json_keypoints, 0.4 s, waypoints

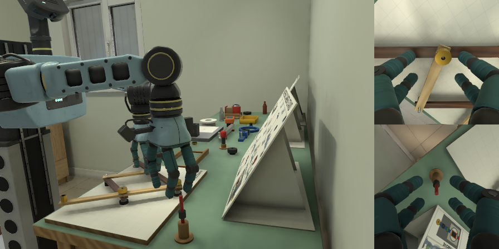R 600 -373 114, 0 0 -100, -70 71 0, 35, tips 19 -26 131, 19 26 131, -19 26 131, -19 -27 131. L 442 -101 46, 0 0 -100, 70 -71 0, 57, tips 19 37 131, 19 -37 131, -19 -37 131, -19 36 131. Base. Camera 743 -838 326, -22 96 -20, 98 21 -5
{"right": {"points": [599.8, -373.0, 233.6, 619.1, -393.1, 113.7, 580.1, -353.6, 113.6], "thumb": [18.5, -26.1, 130.8], "index": [18.6, 25.6, 130.9], "middle": [-18.6, 26.1, 130.7], "ring": [-18.6, -26.7, 130.9]}, "left": {"points": [441.9, -101.0, 166.2, 469.4, -128.2, 46.2, 415.5, -73.1, 46.1], "thumb": [18.6, 36.7, 130.7], "index": [18.6, -36.7, 131.3], "middle": [-18.6, -37.0, 131.0], "ring": [-18.6, 36.5, 131.2]}, "base": [0.0, 0.0, 0.000]}

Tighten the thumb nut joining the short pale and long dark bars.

{"right": {"points": [599.8, -372.9, 233.5, 619.0, -393.0, 113.6, 580.2, -353.7, 113.5], "index": [18.6, 25.6, 130.8], "ring": [-18.6, -26.7, 130.8]}, "left": {"points": [442.2, -100.9, 166.0, 480.1, -93.2, 46.0, 404.1, -107.1, 46.0], "thumb": [18.6, 36.9, 130.7], "index": [18.6, -36.5, 131.1], "middle": [-18.6, -36.9, 131.0], "ring": [-18.6, 36.6, 131.1]}, "base": [-0.1, 0.0, 0.000]}
